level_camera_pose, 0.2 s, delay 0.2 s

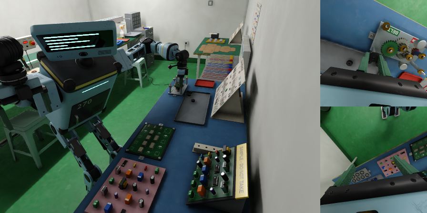R -420 337 525, 0 100 0, 59 0 81, 110. L 139 589 1316, -1 100 0, 19 0 98, 25. Base. Camera 682, -1 51 86, 100 2 0
R395584381500600500559500581110 L535647579499600500519500598025 B500500500

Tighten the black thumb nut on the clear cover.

L535647579499600500525500597016
